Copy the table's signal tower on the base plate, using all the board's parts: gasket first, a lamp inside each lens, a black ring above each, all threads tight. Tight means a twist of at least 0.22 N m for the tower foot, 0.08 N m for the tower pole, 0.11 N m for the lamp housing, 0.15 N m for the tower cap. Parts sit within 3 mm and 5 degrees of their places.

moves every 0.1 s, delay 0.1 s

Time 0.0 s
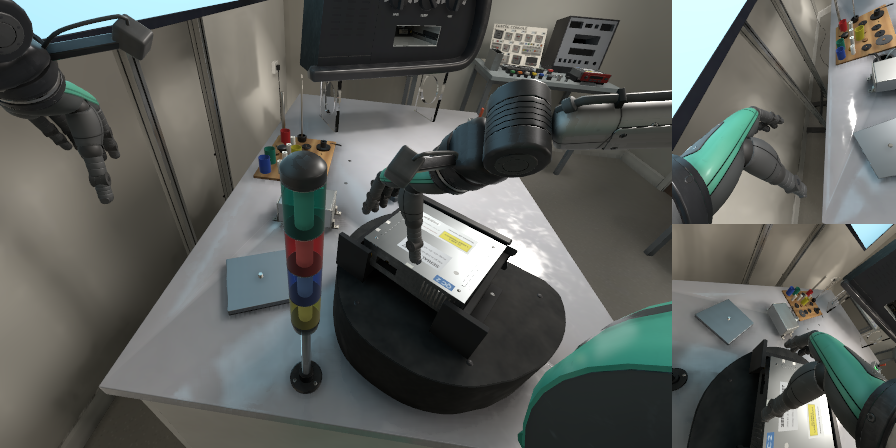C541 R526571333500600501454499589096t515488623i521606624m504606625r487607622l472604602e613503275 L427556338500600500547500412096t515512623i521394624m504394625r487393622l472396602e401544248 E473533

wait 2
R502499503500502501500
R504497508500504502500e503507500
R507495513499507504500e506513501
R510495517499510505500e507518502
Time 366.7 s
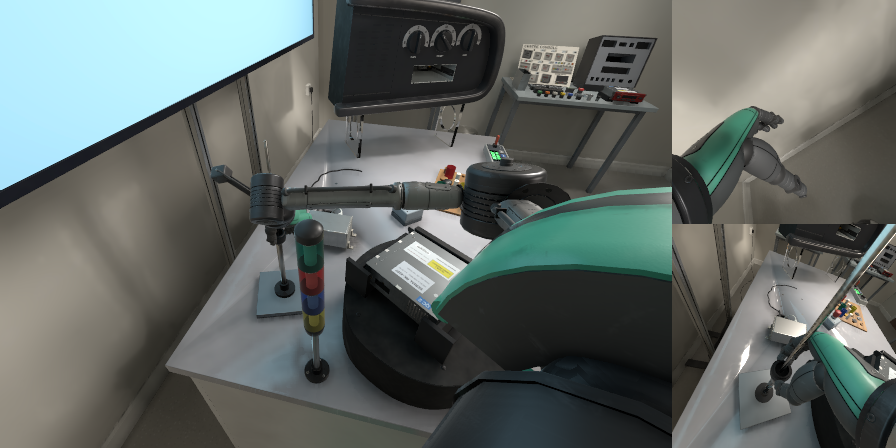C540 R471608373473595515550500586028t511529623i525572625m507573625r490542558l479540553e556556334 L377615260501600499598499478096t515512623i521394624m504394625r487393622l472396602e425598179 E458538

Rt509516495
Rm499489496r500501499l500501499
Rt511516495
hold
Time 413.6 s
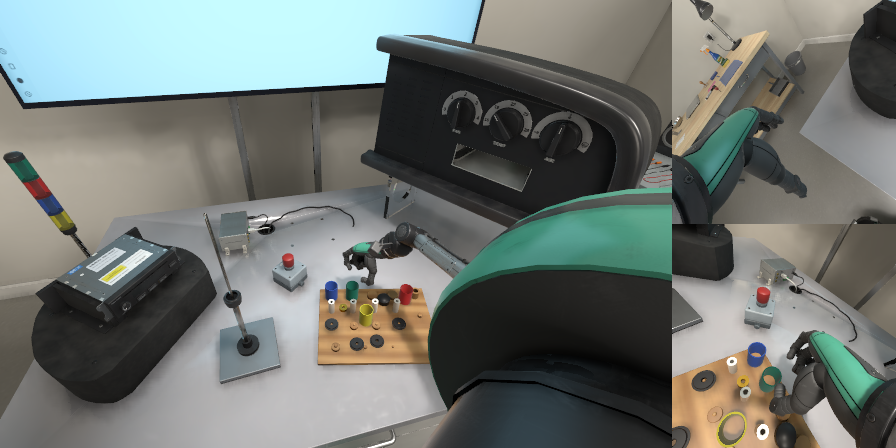C538 R515657393476595481438500578028t516517607i516577607m507543574r490540566l479539560e569589308 L375616263501600499598499478096t515512623i521394624m504394625r487393622l472396602e436605191 E458538

hold
hold
R497507497
R494515495
R493521494
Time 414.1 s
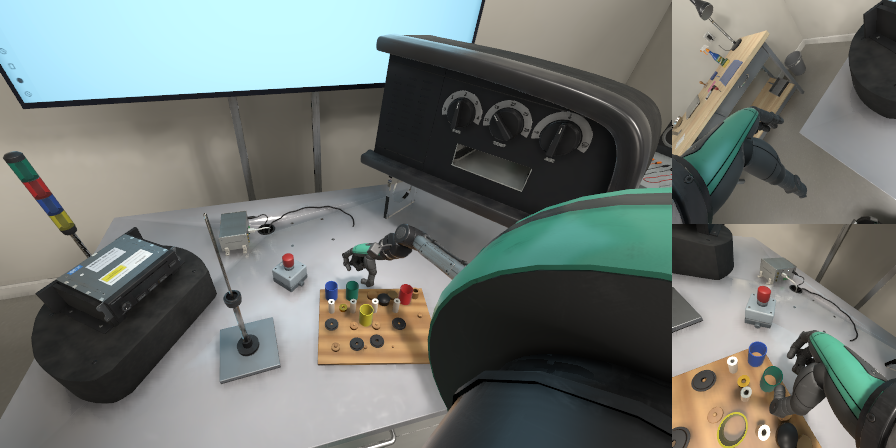C538 R514660392476595481438500578029t516517607i516577607m507543574r490540566l478539560e568590308 L375616263501600499598499478096t515512623i521394624m504394625r487393622l472396602e436605191 E458538

R495521496
R497518498
R499513500
R500506500
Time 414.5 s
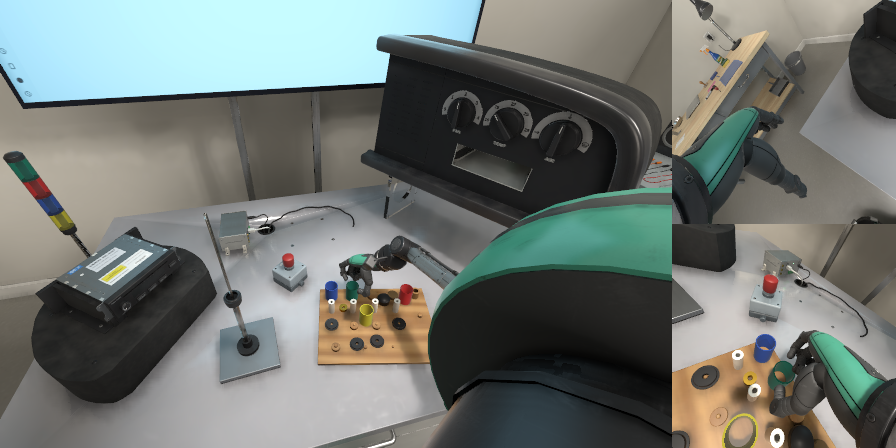C538 R513668391475595481438500578029t516517607i516577607m507544574r490540566l478539560e563591308 L375616263501600499598499478096t515512623i521394624m504394625r487393622l472396602e437605191 E458538

hold
hold
Rt500502500i500497501
Rt501508500i501492501
R500500500t502509500i501494500
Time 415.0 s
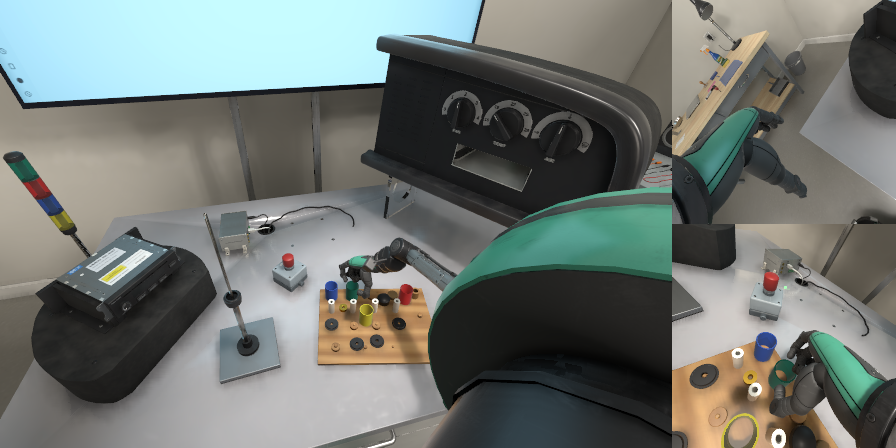C538 R513668391475595481438500578027t516518607i516575608m507544574r490540566l478539560e563592308 L375616263501600499598499478096t515512623i521394624m504394625r487393622l472396602e436605191 E458538

Rt500503499i500498499m500500499r500500499l501500499
Rt500502498i500498498m500500497r500500497l501500497
Rt500501499
Rt500502499i500497499m500500497r500500497l500500497
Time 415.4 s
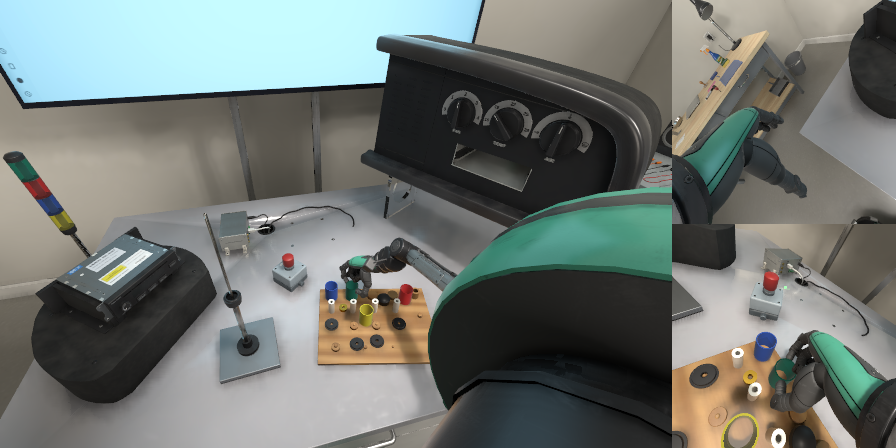C538 R513668391476595481438500578019t516523606i517571607m507544572r490540564l479539558e563592308 L375616263501600499598499478096t515512623i521394624m504394625r487393622l472396602e436605191 E458538

Rt500503500i500497500m500500497r500500497
Ri500497500m500500497r500500497l500500498
Ri500496500m500500497r500500497l500501498
Rt501504499m500500497l500501498
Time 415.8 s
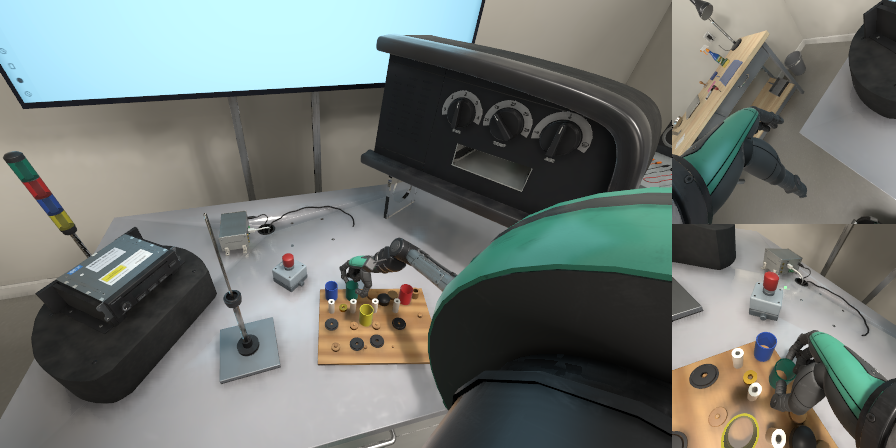C538 R513668391476595481438500578019t516523606i517570607m507544569r491540561l479539555e563592308 L375616263501600499598499478096t515512623i521394624m504394625r487393622l472396602e436605191 E458538

R500499500i501496499m500500497r500501498l500501498
R500492500
R501485502500501500500
R500486509500506500500t500504499m500501499r499501499l500501499
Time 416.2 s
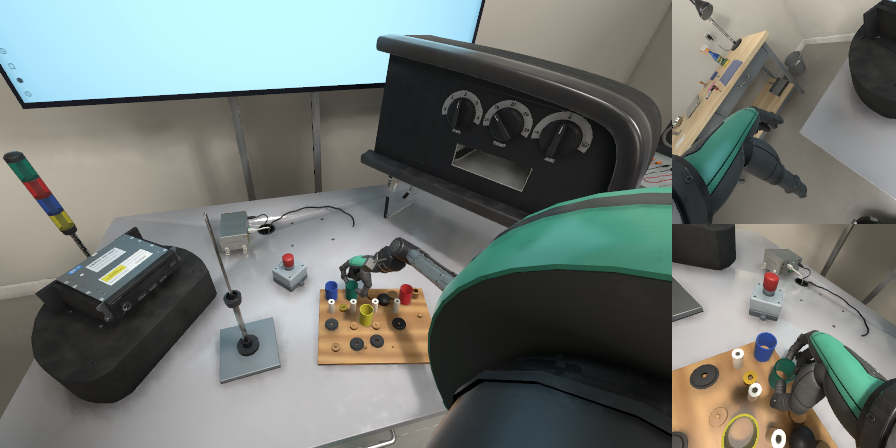C538 R513666391476595481438500578018t517524606i517570608m507544565r491541558l478541553e565591307 L375616263501600499598499478096t515512623i521394624m504394625r487393622l472396602e437605191 E458538

R499491517499513500500
R499498526499521500500
R499501532500528500500
R499503531501531499500
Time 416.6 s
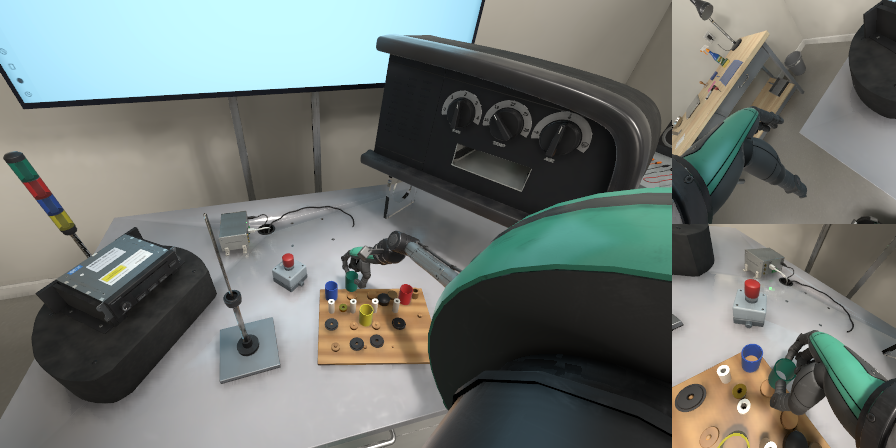C538 R513663399472595486456501590019t517524606i517570608m507545565r490542557l478542552e562591310 L375616263501600499598499478096t515512623i521394624m504394625r487393622l472396602e436605191 E458538

R499503527501529499500
R499504523501522500500
R499505518501514500500
R499503510500507499500
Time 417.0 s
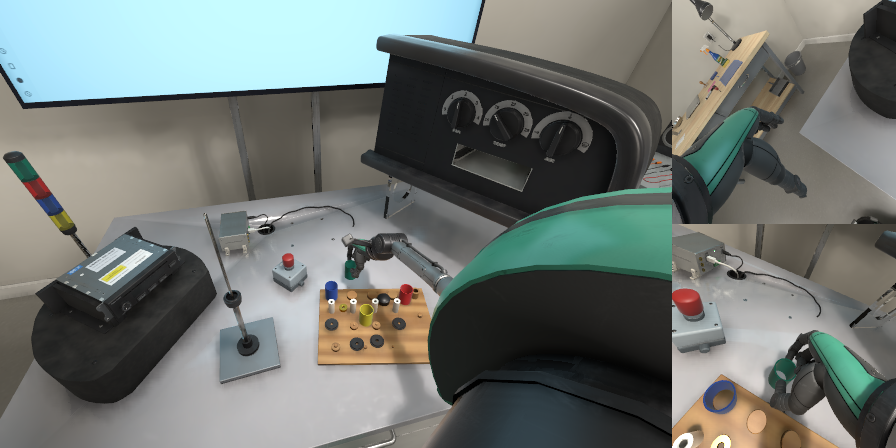C538 R512665410468595497490500600019t517524606i517570608m507545565r490542557l478542552e555591312 L375616263501600499598499478096t515512623i521394624m504394625r487393622l472396602e436605191 E458538

hold
hold
R500500500
R500500500501500500500
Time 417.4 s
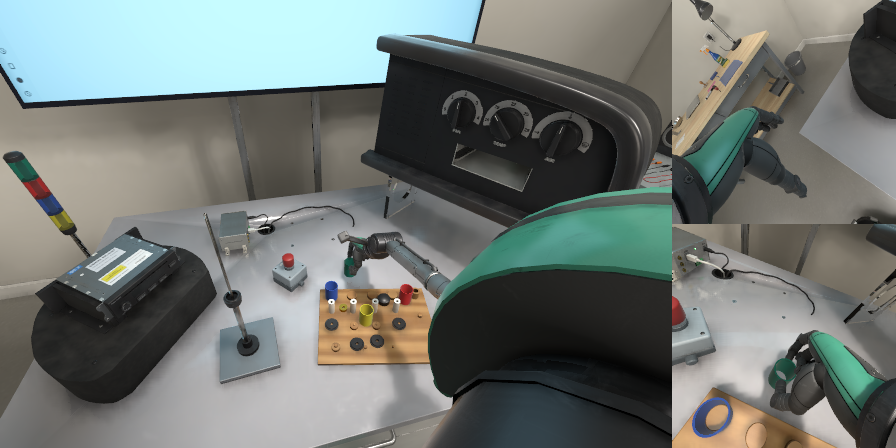C538 R512665412469595498494501600019t517524606i517570608m507545565r490542557l478542552e554590313 L375616263501600499598499478096t515512623i521394624m504394625r487393622l472396602e437605191 E458538

hold
hold
hold
hold
R500507499501500500500
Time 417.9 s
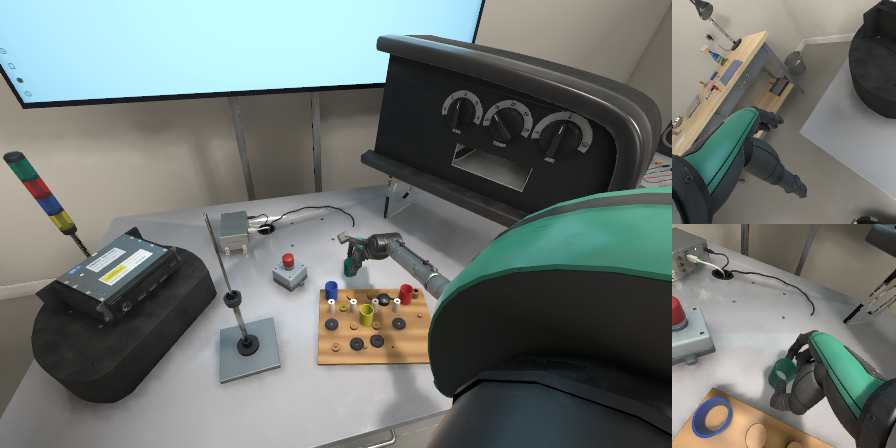C538 R512666412469595498494500600019t517524606i517570608m507545565r490542557l478542552e553591313 L375616263501600499598499478096t515512623i521394624m504394625r487393622l472396602e436605191 E458538

R500513498502500501500
R500514498
R500510499
hold
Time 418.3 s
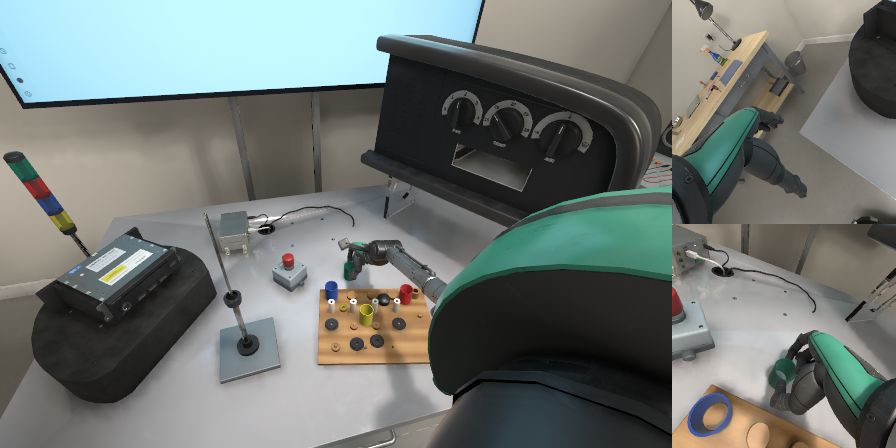C538 R512670411468595500494498600019t517524606i517570608m507545565r490542557l478542552e552591313 L375616263501600499598499478096t515512623i521394624m504394625r487393622l472396602e436605191 E458538

R500502500
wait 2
Rt500503500i500497499r500501500
Rt500501500i500499500r500501500
Rt500499500i500501500r500499500
Rt500498500i500501500r500499500
Rt500498500i500502500
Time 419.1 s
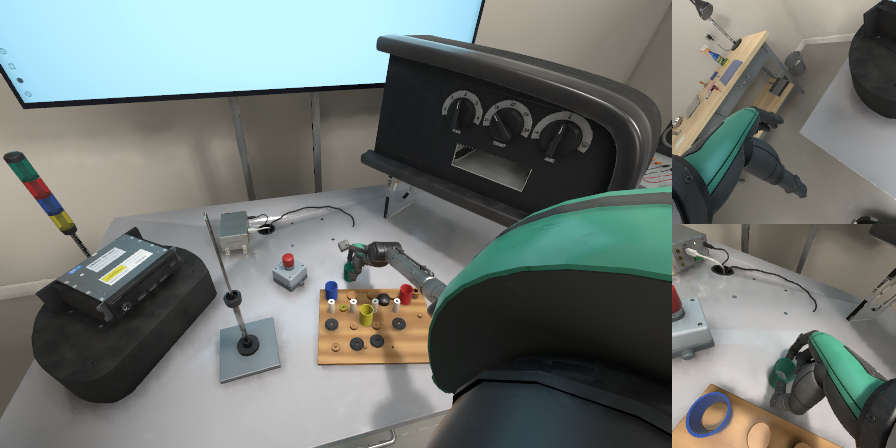C538 R512671411468595500494498600020t517523606i517571608m507545565r490541557l478542552e550591313 L375616263501600499598499478096t515512623i521394624m504394625r487393622l472396602e436605191 E458538

Rt500497500i500502500
Rt499495500i500506500m500500502r500500501l500499501
Rt498492503i498508503m500499505r500499504l501498503
Rm500499507l500499502
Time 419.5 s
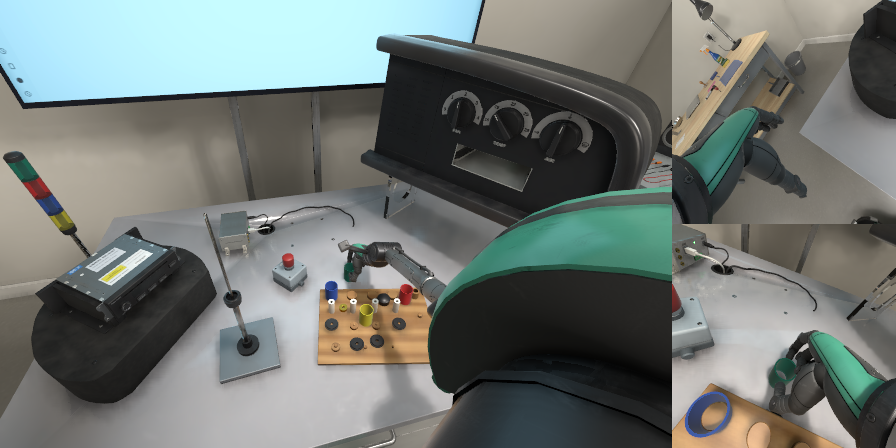C538 R512671411468595500494498600027t517518607i517576608m507544566r490541558l478541553e550591313 L375616263501600499598499478096t515512623i521394624m504394625r487393622l472396602e436605191 E458538

Rl501498503
Rm500500504r500500502l501498503
R500499500r500500502
Rm500500502r500500502l500500502
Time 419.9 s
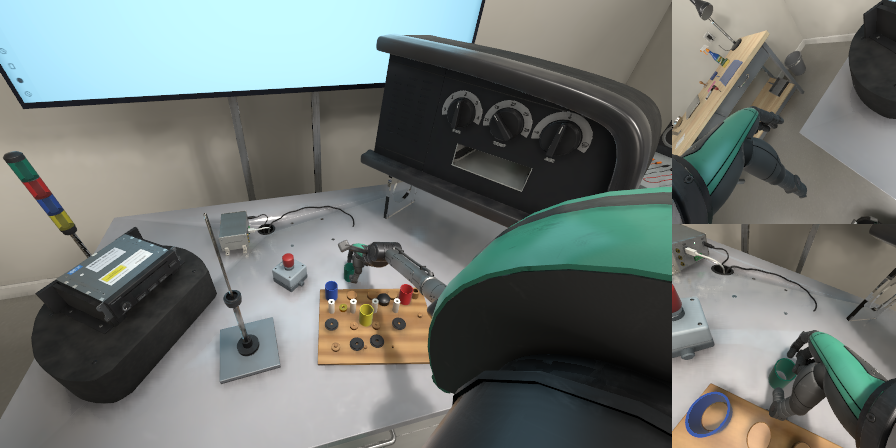C538 R512671411468595500494498600034t515513609i515580611m507543573r490540563l479538557e550591313 L375616263501600499598499478096t515512623i521394624m504394625r487393622l472396602e436605191 E458538

Rr500500502
Rr500500502l500500501
Rr500500502l500500501
R501498500l500501501
R503489500m499500501
R506481498
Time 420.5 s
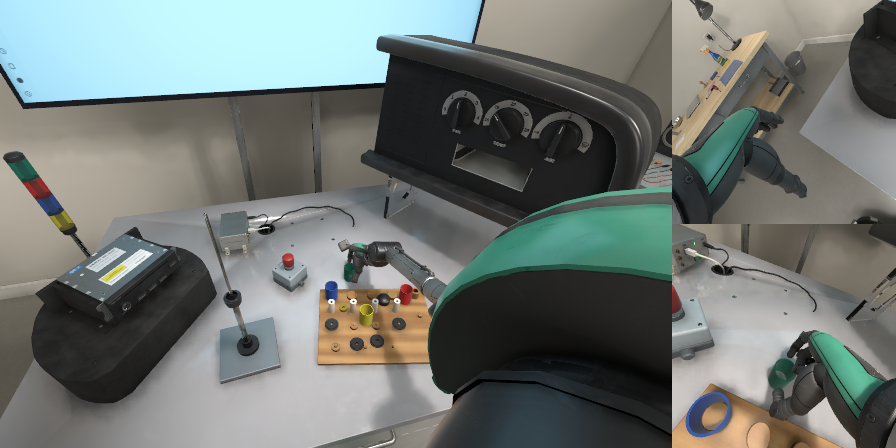C538 R512669411468595500494498600034t515513609i515580611m506543574r490540566l478539559e552591313 L375616263501600499598499478096t515512623i521394624m504394625r487393622l472396602e437605191 E458538

R507480491
R506484480499501500500t501504498i501497497
R504489463499503500500t501509497i501492497
R504492448499504500500t501509498i500495499m501500499
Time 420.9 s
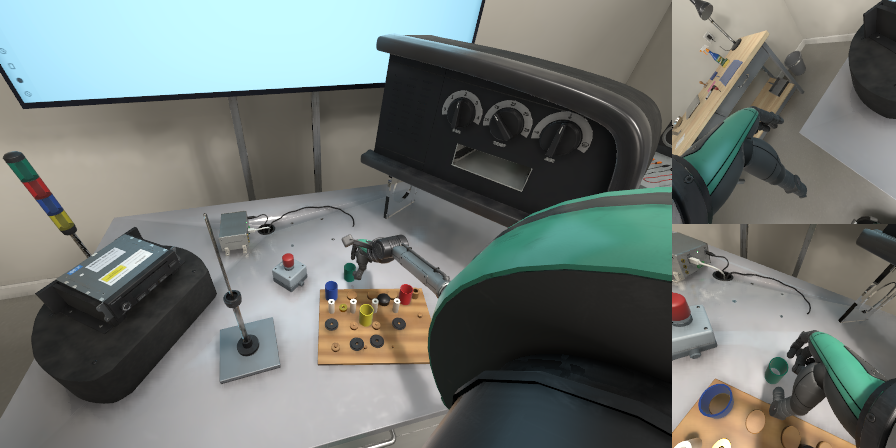C538 R515662404469595500496498600028t516517608i516577608m506543575r490540566l478539559e563594304 L375616263501600499598499478096t515512623i521394624m504394625r487393622l472396602e436605191 E458538

R504492441499505500500t500503499i500498499m501500498r500500499
R504489443498505500500i500497499m500500499r500500501
R503492456t501501499i501494499
R502498470499501500500t501502500m500500501
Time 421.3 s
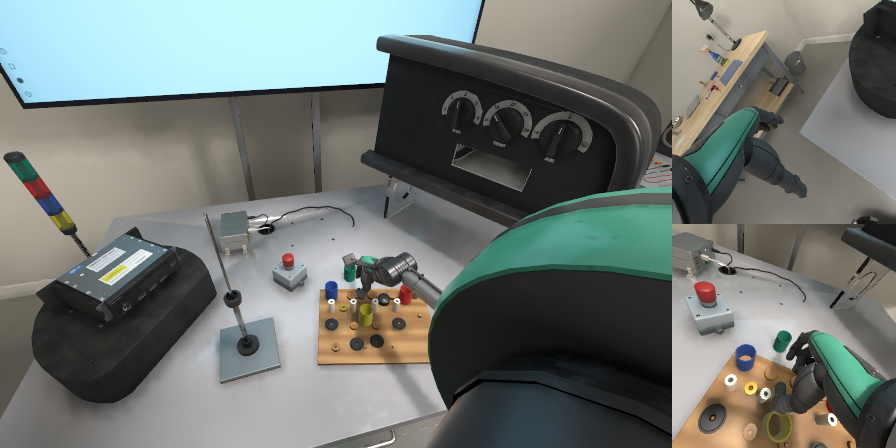C538 R517659382469595501502499600021t516521606i517571608m506543573r490540566l478539559e574598285 L375616263501600499598499478096t515512623i521394624m504394625r487393622l472396602e436605191 E458538

R500502485t500503500
Rt500501500r500500499
Rt500503499i500497499m500500498r500500498l501500499
R500500500t500501500i500500501m499500500r500500499l501500501
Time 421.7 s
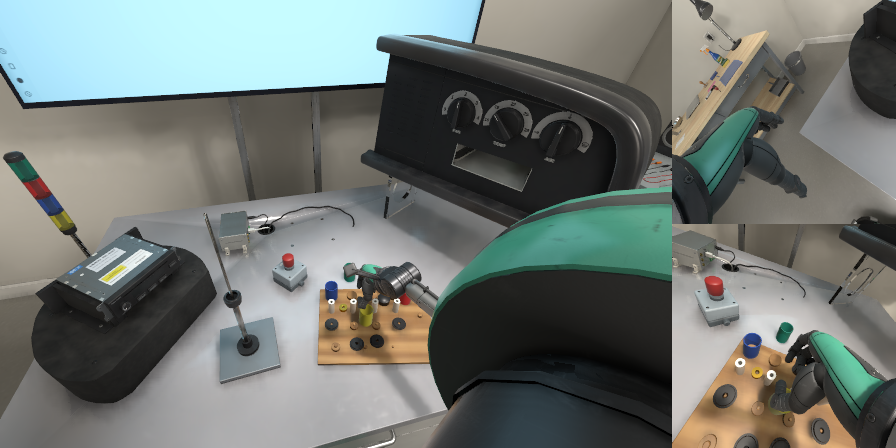C538 R517659378469595501503500600017t517524606i517568607m506543574r490540566l479539559e575599281 L375616263501600499598499478096t515512623i521394624m504394625r487393622l472396602e436605191 E458538

Rt500501500i500498500m500500499l501500500
Ri500501500m500500501r500500501l500500501
Ri500501500
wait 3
R493512500
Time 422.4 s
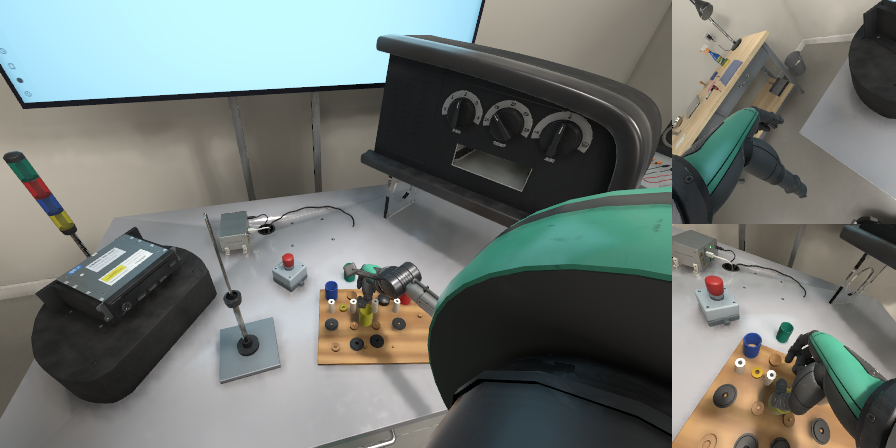C538 R517659378469595501502500600016t517525606i517568608m506543574r490540566l479539560e575599281 L375616263501600499598499478096t515512623i521394624m504394625r487393622l472396602e436605191 E458538

R487523501
R488526500
R495520500
R499512499
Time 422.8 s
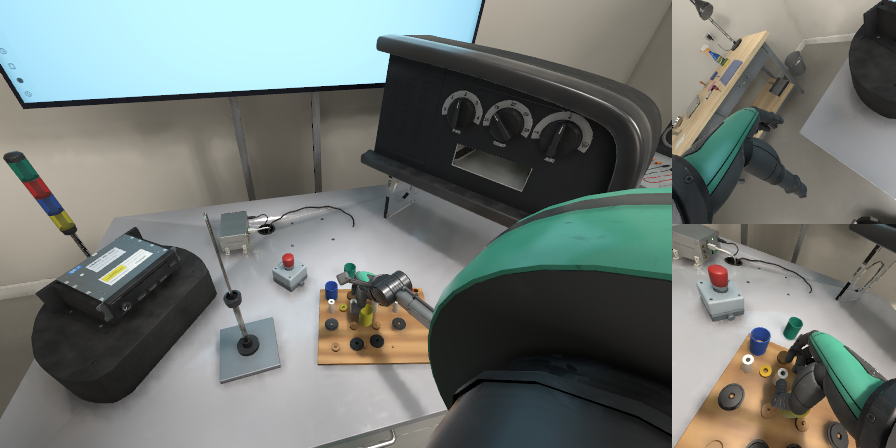C538 R513668378469595501502500600016t517525606i517568608m506543574r490540566l479539560e570601282 L375616263501600499598499478096t515512623i521394624m504394625r487393622l472396602e437605191 E458538

hold
hold
Rt501502500i500497500
Rt501505500i501495500
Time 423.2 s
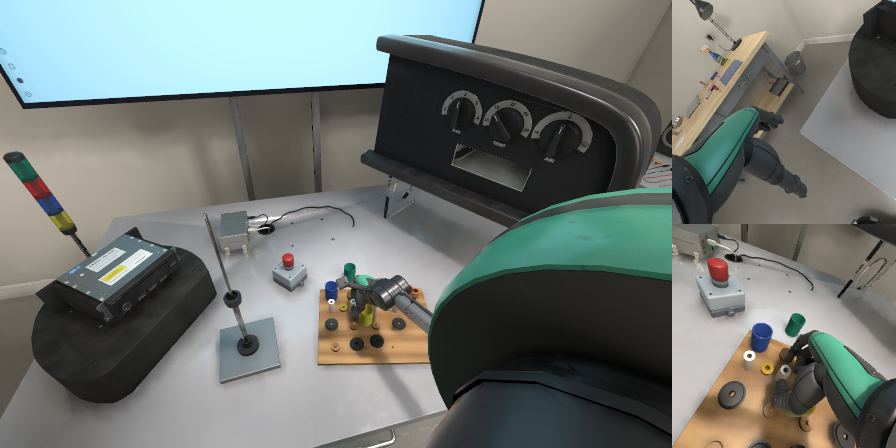C538 R513669378469595501502500600015t517525606i517568608m506543574r490540566l479539560e569601282 L375616263501600499598499478096t515512623i521394624m504394625r487393622l472396602e436605191 E458538

hold
Ri500495500
Rt500502500i500495500
Rt500502500i500495500
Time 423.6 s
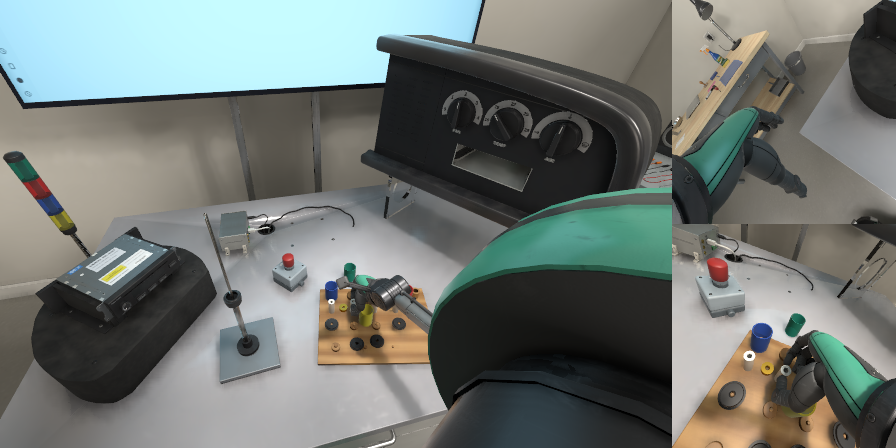C538 R513669378469595501502500600007t518530606i518562608m506543574r490540566l479539560e569601282 L375616263501600499598499478096t515512623i521394624m504394625r487393622l472396602e436605191 E458538

Rt500503500i501495500
Rt500499499i500499499
Rt500501499i500497498m500500498r500501498l500500498
Rt500502499m500500497r500500497
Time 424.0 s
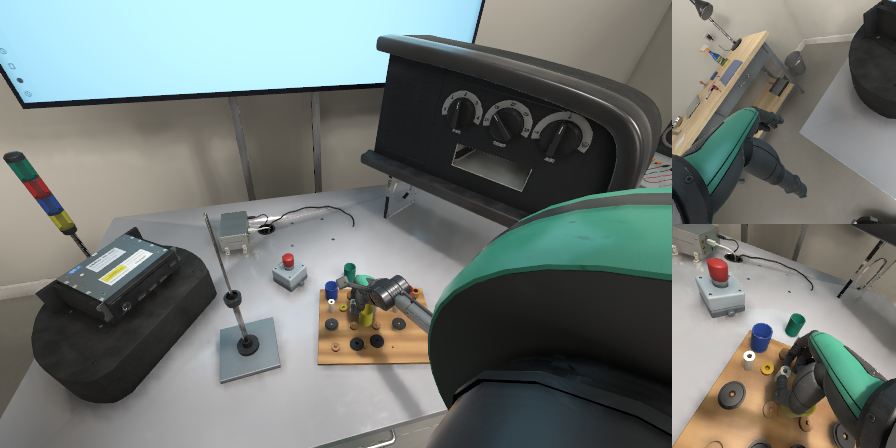C538 R513669378469595501502500600006t517530606i518560608m506543574r490540566l479539560e569601282 L375616263501600499598499478096t515512623i521394624m504394625r487393622l472396602e436605191 E458538

Rt501504499i501497499m500500497r500500497l501500497
Ri501496499m500500497r500500497
Rt500503499m500500497r500500497l501501498
Rm500500497r500500497l500500498
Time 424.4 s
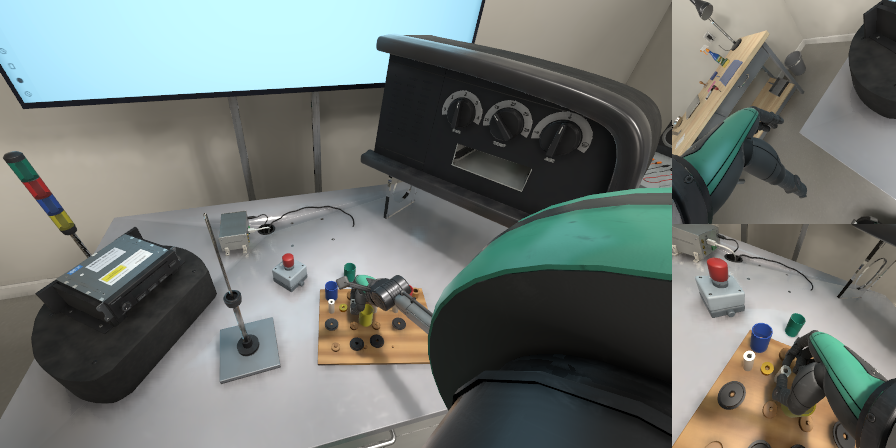C538 R513669378469595501502500600004t518532606i519560608m506543569r490540562l479540556e569601282 L375616263501600499598499478096t515512623i521394624m504394625r487393622l472396602e436605191 E458538

Rm500500497r500500497l500500498
R500498500i501495497m500500497l500500498
R500491500m500501498r500501498l500501498
R498485500
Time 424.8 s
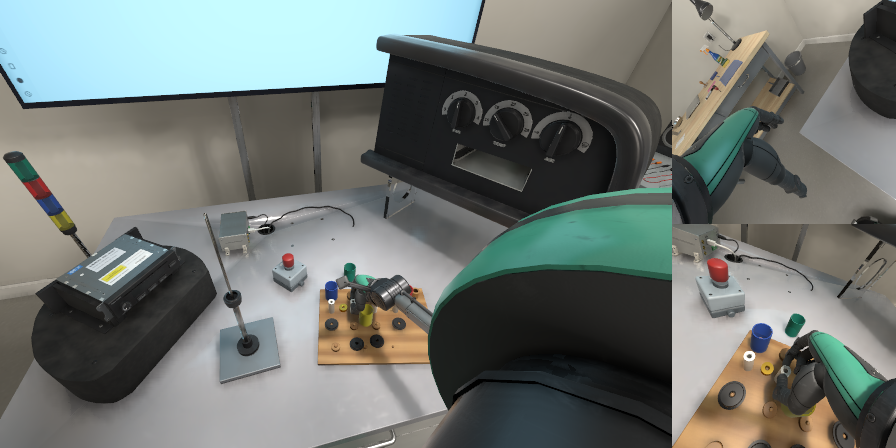C538 R513668378469595501502500600004t518532606i519560608m506544566r490540559l479540553e570601282 L375616263501600499598499478096t515512623i521394624m504394625r487393622l472396602e436605191 E458538

R489489496500495500500
R476496491500489500500m500500499r499501499l500501499
R460501488499480500500
R449502490499473501500
